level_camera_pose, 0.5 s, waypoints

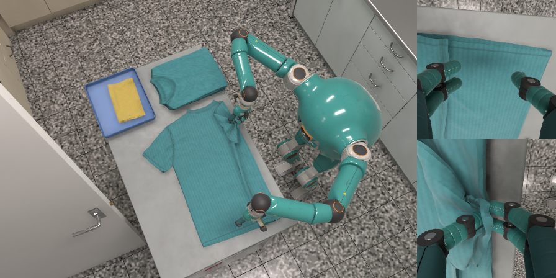R 122 1762 869, -22 97 -10, 88 24 42, 1, tips 0 -9 143, 12 9 145, -12 8 145. L 150 1632 346, -12 99 -6, -90 -13 -42, 59, tips 0 39 146, 12 -38 147, -12 -38 147. Base. Camera 1794, -1 92 40, 100 1 0
R530940467478597490588524542001t500500500i500500500m500500500 L538908336488599494410487458059t500500500i500500500m500500500 B500500500

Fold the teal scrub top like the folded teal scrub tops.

R533943468481598491588520542000t500510496i500492497m500493497 L537908336488599494410487458060
